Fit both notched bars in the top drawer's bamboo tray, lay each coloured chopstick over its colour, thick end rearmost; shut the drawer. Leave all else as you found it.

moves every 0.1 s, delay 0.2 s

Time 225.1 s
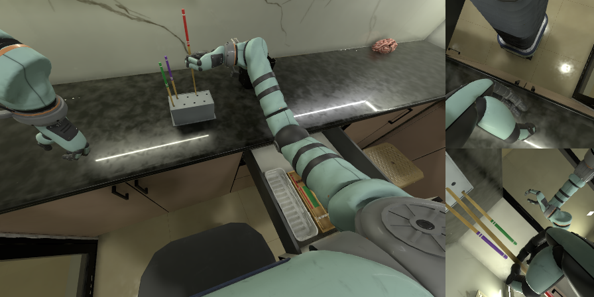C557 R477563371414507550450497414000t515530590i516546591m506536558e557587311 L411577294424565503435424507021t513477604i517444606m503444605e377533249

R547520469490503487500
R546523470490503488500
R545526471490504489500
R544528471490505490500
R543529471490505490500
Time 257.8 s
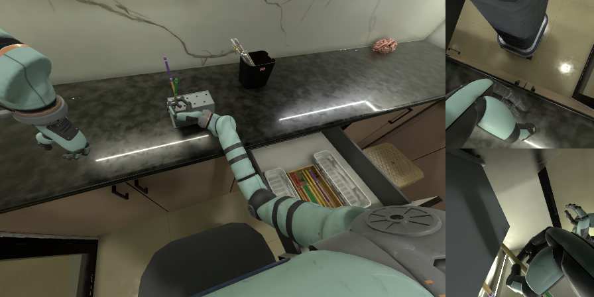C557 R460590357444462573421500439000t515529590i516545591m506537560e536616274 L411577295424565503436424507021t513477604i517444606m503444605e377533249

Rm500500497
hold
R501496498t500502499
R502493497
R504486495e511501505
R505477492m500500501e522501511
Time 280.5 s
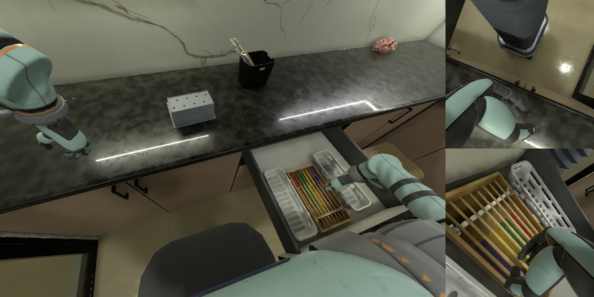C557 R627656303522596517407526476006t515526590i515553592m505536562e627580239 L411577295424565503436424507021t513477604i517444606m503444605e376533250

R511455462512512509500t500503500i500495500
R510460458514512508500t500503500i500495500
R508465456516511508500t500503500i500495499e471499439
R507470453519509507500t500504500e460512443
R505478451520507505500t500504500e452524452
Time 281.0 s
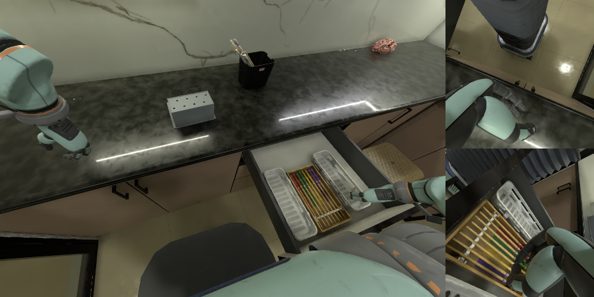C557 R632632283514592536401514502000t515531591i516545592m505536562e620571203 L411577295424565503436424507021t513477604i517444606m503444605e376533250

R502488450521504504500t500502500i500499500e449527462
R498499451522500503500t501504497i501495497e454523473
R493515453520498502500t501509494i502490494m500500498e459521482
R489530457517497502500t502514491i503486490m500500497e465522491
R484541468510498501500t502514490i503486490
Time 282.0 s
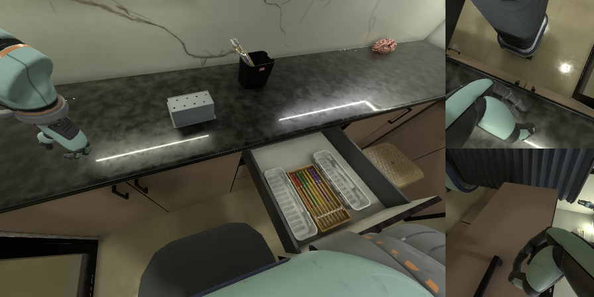C557 R625646247508564577401499511000t515534591i516542591m505537558e584592184 L411577295424565503436424507021t513477604i517444606m503444605e377533250

R496499509
Rm500500498
Rm500501498
hold
Rm500501499
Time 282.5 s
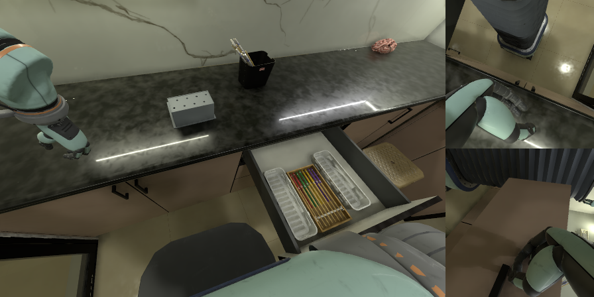C557 R621650252508564576401499511000t515534591i516542591m505537554e582596186 L411577295424565503436424507021t513477604i517444606m503444605e377533250

hold
R501499499
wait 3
R499499503
R497498509
R495498514
R493498519
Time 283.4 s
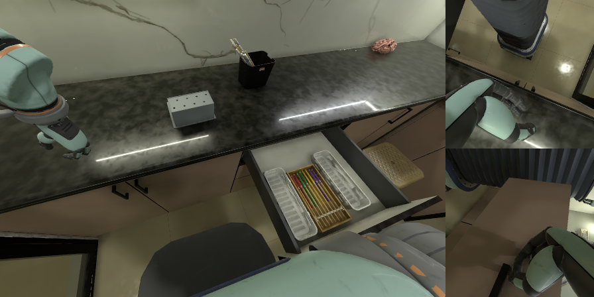C557 R621651253508564576401499511000t515534591i516542591m505538553e582596187 L411577295424565503436424507021t513477604i517444606m503444605e377533250

R492498526
R490498531
R486498540
R483498547
R483498551
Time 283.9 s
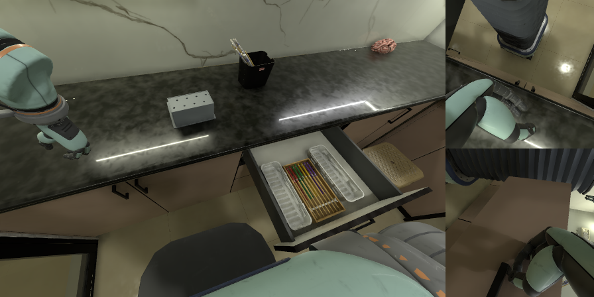C557 R618650264507564576401499510000t515534591i516542591m505537552e582600190 L411577296424565503436424507021t513477604i517444606m503444605e376533251

R483498551
R483498551e511511522
R482498551e519505520
R482497549e516506523
R483497547
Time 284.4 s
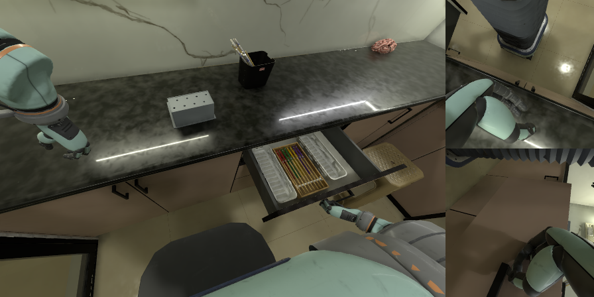C557 R609650290507564576401499510000t515534591i516542591m505537552e586607201 L411577295424565503436424507021t513477604i517444606m503444605e377533250

R483498548
R483498550
R483497550
R483497550
R482497550e498511543
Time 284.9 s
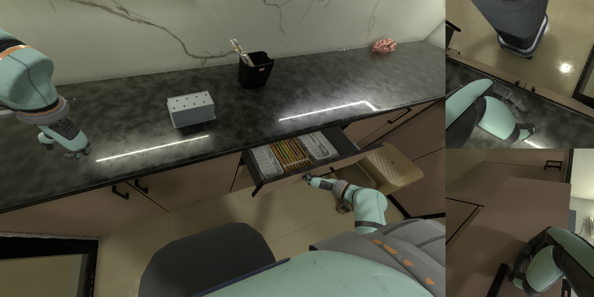C557 R599651319507564576401499510000t515534591i516542591m505537552e593614222 L411577296424565503436424507021t513477604i517444606m503444605e376533251

R481497548e495510544
R483497541e495507538
R486498533
R490499526
R492498521
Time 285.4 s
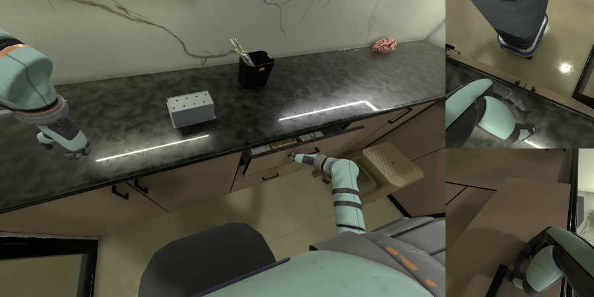C557 R591650342507564576401499510000t515534591i516542591m505537552e592617239 L411577295424565503436424507021t513477604i517444606m503444605e376533250

R493498517
R494499513
R496499508500500499500
R497498505
R499498502
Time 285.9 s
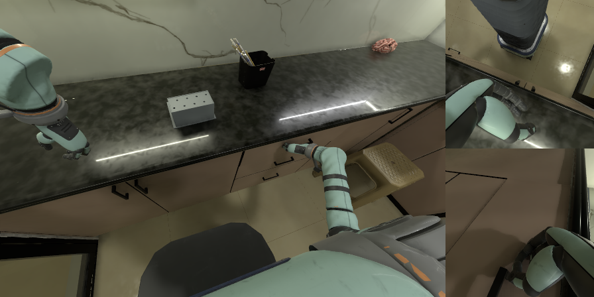C557 R587650353507564576401499510000t515534591i516542591m505538553e590618250 L411577295424565503436424507021t513477604i517444606m503444605e377533249

hold
hold
R505499488t503515491i503487491
R510499476t502505503i500496503m500500502
R512495469t500481514i496523515m500499504
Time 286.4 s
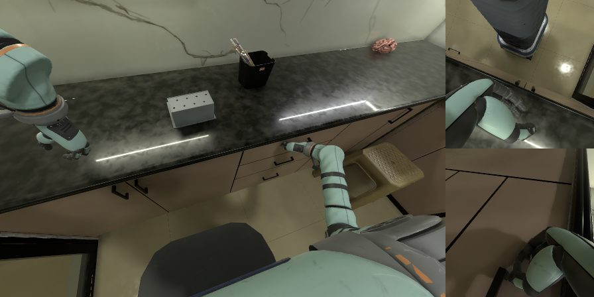C557 R586650355508564576401500510000t515534591i516542591m505538552e590618251 L411577295424565503436424507021t513477604i517444606m503444605e376533250

R512491466t498460512i497545512m500499508e504498471
R512489465t496462508i497541506m500499505
R512488468t498472500i500526497m500500505
R508492481t500486498m500500503
R502497494
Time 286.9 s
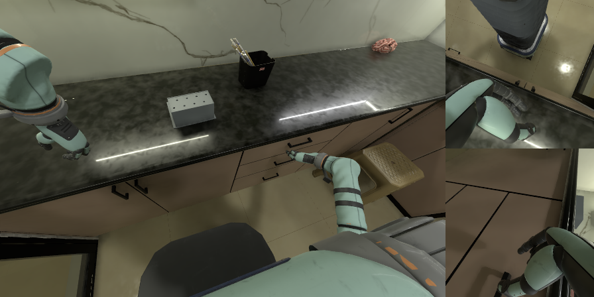C557 R593647336508564576401500511049t512499605i512583606m505536559e594616232 L411577295424565503436424507021t513477604i517444606m503444605e376533250

R500499499
hold
hold
hold
hold
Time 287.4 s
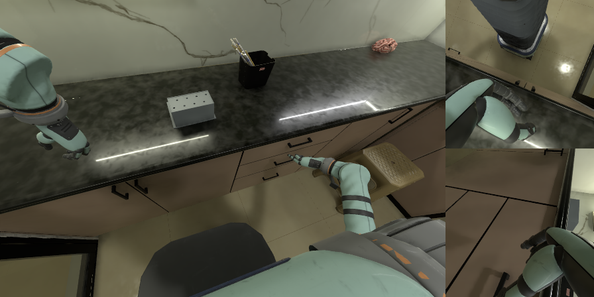C557 R594646333508564576401500510059t513489603i513586605m505536562e595615231 L411577295424565503436424507021t513477604i517444606m503444605e377533250

hold
hold
hold
hold
hold
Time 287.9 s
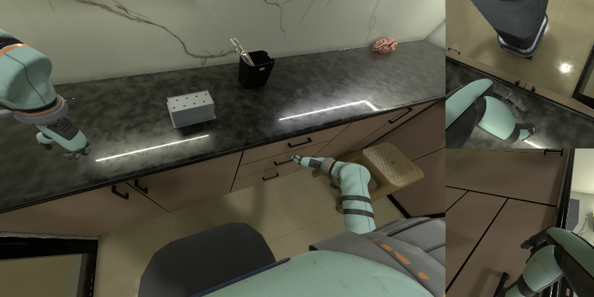C557 R594646333508564576401500510059t513489603i513586605m505536562e595615231 L411577295424565503436424507021t513477604i517444606m503444605e376533250

hold
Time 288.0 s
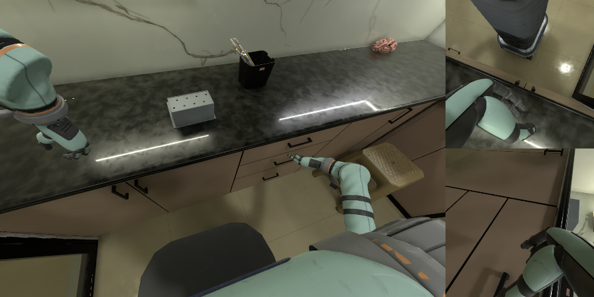C557 R594646333508564576401500510059t513489603i513586605m505536562e595615231 L411577295424565503436424507021t513477604i517444606m503444605e376533250

hold
hold
hold
hold
hold
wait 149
done
